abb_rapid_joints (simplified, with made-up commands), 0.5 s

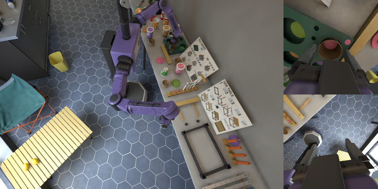R joints 169 80 33 82 -23 -149 58, 412 -573 432, 0 0 -100, 0 -100 0, 94. L joints 123 40 5 92 -37 -41 -33, 482 422 73, 0 0 -100, -79 -61 0, 94. Torso joints 833. Base. Camera 306 -788 1264, -7 40 -91, 99 17 0
T_ROB_R: MoveAbsJ [168.8,80.4,33.4,82.2,-22.6,-148.5,58.0], v10, fine, tool0;
T_ROB_R: g_MoveTo 94.0;
T_ROB_L: MoveAbsJ [123.0,40.3,4.8,91.9,-36.7,-40.6,-33.4], v10, fine, tool0;
T_ROB_L: g_MoveTo 93.8;
Set_torso [833.1];
Set_base [0.0,0.0,0.0];

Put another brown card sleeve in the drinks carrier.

T_ROB_R: MoveAbsJ [168.8,80.5,33.4,82.3,-22.7,-148.5,58.0], v10, fine, tool0;
T_ROB_L: MoveAbsJ [130.9,32.1,4.7,98.9,-29.6,-36.4,-14.8], v200, fine, tool0;
Set_base [0.1,0.0,0.0];
